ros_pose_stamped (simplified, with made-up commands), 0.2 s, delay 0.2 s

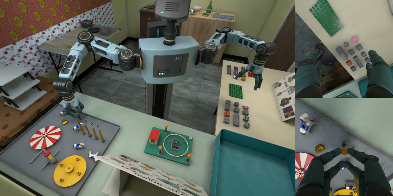R 165 -573 861, 0 -1 -100, 3 100 -1, 12, tips 18 -13 131, 19 15 131, -19 7 130, -19 -5 131. L 168 504 978, 0 -1 -100, 92 39 0, 112, tips 19 66 131, 19 -66 131, -19 -66 131, -19 66 131. Base. Camera 838 -254 1575, -72 12 -69, 16 99 1
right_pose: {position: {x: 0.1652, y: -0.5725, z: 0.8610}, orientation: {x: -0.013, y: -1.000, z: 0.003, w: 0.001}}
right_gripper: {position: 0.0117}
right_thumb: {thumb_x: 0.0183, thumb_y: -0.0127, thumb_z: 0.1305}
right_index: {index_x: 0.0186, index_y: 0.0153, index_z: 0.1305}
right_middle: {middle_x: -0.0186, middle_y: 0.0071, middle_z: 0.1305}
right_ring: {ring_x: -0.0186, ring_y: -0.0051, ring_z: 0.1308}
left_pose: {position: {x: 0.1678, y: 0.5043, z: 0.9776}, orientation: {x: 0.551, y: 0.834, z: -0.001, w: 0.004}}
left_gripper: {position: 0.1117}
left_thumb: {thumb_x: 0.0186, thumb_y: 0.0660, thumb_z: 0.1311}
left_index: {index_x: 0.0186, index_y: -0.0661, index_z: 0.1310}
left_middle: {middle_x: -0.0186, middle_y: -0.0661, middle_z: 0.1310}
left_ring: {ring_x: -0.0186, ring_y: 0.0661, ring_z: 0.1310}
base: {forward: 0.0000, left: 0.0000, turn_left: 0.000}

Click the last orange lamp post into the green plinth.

right_pose: {position: {x: 0.1651, y: -0.5729, z: 0.8778}, orientation: {x: -0.013, y: -1.000, z: -0.001, w: 0.000}}
right_gripper: {position: 0.0000}
right_thumb: {thumb_x: 0.0183, thumb_y: -0.0080, thumb_z: 0.1288}
right_index: {index_x: 0.0186, index_y: 0.0077, index_z: 0.1280}
right_middle: {middle_x: -0.0186, middle_y: 0.0001, middle_z: 0.1276}
right_ring: {ring_x: -0.0186, ring_y: 0.0019, ring_z: 0.1277}
left_pose: {position: {x: 0.1676, y: 0.5045, z: 0.9775}, orientation: {x: 0.551, y: 0.834, z: -0.002, w: 0.003}}
left_thumb: {thumb_x: 0.0186, thumb_y: 0.0661, thumb_z: 0.1310}
base: {forward: -0.0001, left: -0.0002, turn_left: 0.000}
